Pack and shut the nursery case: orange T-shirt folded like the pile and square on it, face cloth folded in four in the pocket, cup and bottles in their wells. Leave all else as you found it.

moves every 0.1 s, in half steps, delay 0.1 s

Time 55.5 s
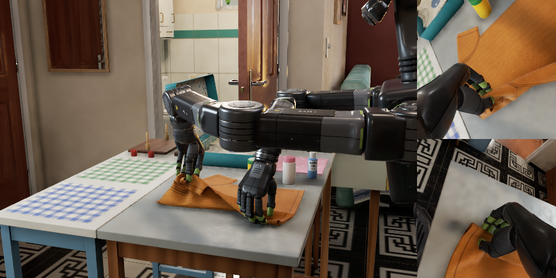C513 R536613521518596521437528428019t515531624i521564625m504566625r488563622l472566609e567556604 L488600557486593467464464414003t515463624i521446626m504444625r488451622l472449609e519549486

R502498502t500505499i500497500m500499500
R504500504t501511497i500493498m500498499r500496500l500496500
Rl500497500
hold
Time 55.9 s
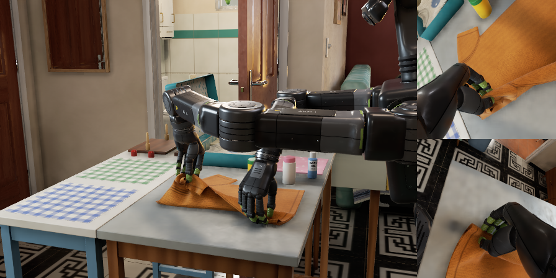C513 R537614521518596521437528428008t516538622i521559624m504563625r488560622l472562609e567557604 L488600557486593467464464414003t515463624i521446626m504444625r488451622l472449609e519549486

Rm500498500r500498500l500498500
Rt499491503i500504502m500499501r500503500l500503500
Rt499493502i500504501m500501500r500499500l500499500
Rt500499501i500500501m500499500r500498500
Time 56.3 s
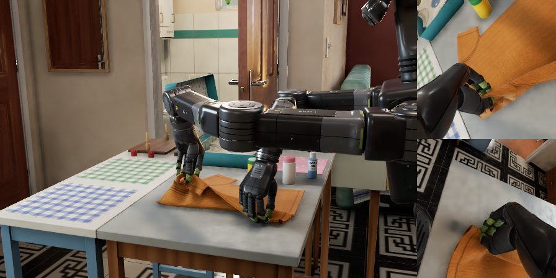C513 R537614521518596521437528428010t515536623i521560625m504561625r488560622l472562609e567557604 L488600557486593467464464414003t515463624i521446626m504444625r488451622l472449609e519549486

Rt500496501i500501500m500499500r500502500l500502500
Rm500499500
hold
hold
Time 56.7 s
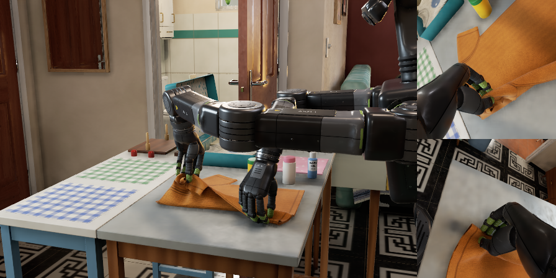C513 R537614521518596521437528428013t515533624i521560625m504561625r488561622l472563609e567557604 L488600557486593467464464414003t515463624i521446626m504444625r488451622l472449609e519549486

R502492500496500502500t500498500i500502500m500502500r500502500l500502500
R504486502494500505500t500497500i500504500m500504500r500504500l500504500
R504482504493500507500t500495500i500506500m500506500r500505500l500505500
R505482506493500507500t500497500i500503500m500503500r500503500l500503500
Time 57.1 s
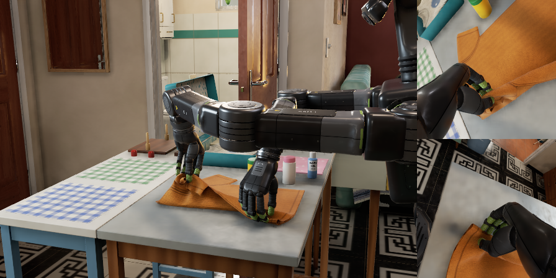C513 R537612521515597518436524427020t515530624i521564625m504564625r488565622l472567609e568556606 L488600557486593467464464414003t515463624i521446626m504444625r488451622l472449609e519549486

R505484507491500507500t500494500i500505500m500505500r500505500l500505500
R507486507489500509500t500497500i500503500m500503500r500503500l500503500
R509490507489500509500t500495500i500505500m500505500r500505500l500505500
R509492507489502509500
